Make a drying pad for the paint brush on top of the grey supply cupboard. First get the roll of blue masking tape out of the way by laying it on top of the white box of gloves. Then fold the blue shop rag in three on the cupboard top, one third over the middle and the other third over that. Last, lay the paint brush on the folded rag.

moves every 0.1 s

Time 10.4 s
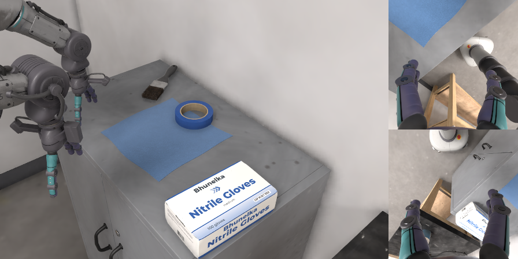C538 R445614364500600500512500599083t500450596i508549597m492549597e407564322 L434634434500600500489500401083t500550596i508451597m492451597e404558401

L506502503500503500500t500497500i500503500m500503500
L513504508501506499500t500493500i500507500m500507500
L520507512502510499500t500490500i500510500m500510500
L525508515502513499500t500489500i500510500m500510500
L528508517502514498500t500490500i500510500m500510500
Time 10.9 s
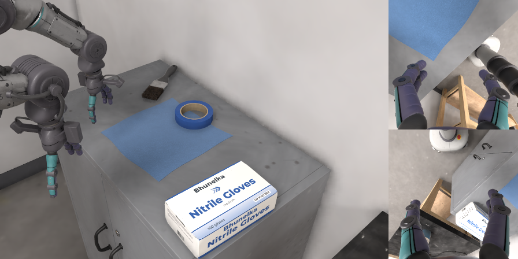C538 R445614364500600500512500599083t500450596i508549597m492549597e407564322 L444637439501600502473503404065t500539596i508462597m492462597e410560407

L529508518502514498500t500493500i500511500m500511500
L529509518503515498500t500494500i500510500m500510500
L529509518503515498500t500495500i500504500m500504500
L528510517502514498500t500494500i500504500m500504500
L528510516502514498500t500502500i500503500m500503500
